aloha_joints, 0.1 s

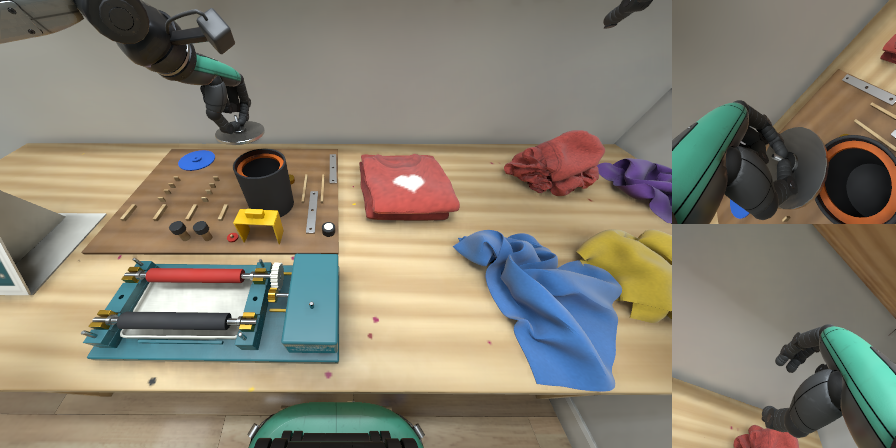R joints 95 67 -37 116 52 -87 43, 572 -322 353, 49 -9 -87, 85 -16 50, 48, tips 15 15 125, 24 78 126, 6 79 126, -10 40 66, -21 39 59. L joints 128 55 -100 103 80 -62 37, 617 185 166, 7 0 -100, -97 25 -7, 0, tips 17 -37 106, 19 -53 108, 7 -45 63, -10 -42 56, -22 -42 51. Torso joints 143. Base. Head 0 34. Camera 201 0 374, 65 0 -76, 0 -100 0
[2.230, 0.962, -1.749, 1.793, 1.394, -1.084, 0.648, 0.00, 0.017, -0.037, 0.106, 0.019, -0.053, 0.108, 0.007, -0.045, 0.063, -0.010, -0.042, 0.056, -0.022, -0.042, 0.051, 1.665, 1.167, -0.647, 2.020, 0.914, -1.520, 0.757, 0.50, 0.015, 0.015, 0.125, 0.024, 0.078, 0.126, 0.006, 0.079, 0.126, -0.010, 0.040, 0.066, -0.021, 0.039, 0.059, 0.143, 0.000, 0.000, 0.000, 0.001, 0.600]

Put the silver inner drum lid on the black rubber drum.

[2.254, 0.983, -1.763, 1.949, 1.323, -1.101, 0.801, 0.00, 0.019, -0.042, 0.103, 0.020, -0.048, 0.105, 0.007, -0.045, 0.063, -0.010, -0.042, 0.056, -0.022, -0.042, 0.051, 1.668, 1.165, -0.648, 2.019, 0.912, -1.522, 0.756, 0.50, 0.015, 0.015, 0.125, 0.024, 0.078, 0.126, 0.006, 0.079, 0.126, -0.010, 0.040, 0.066, -0.021, 0.039, 0.059, 0.142, 0.000, 0.000, 0.000, 0.001, 0.600]
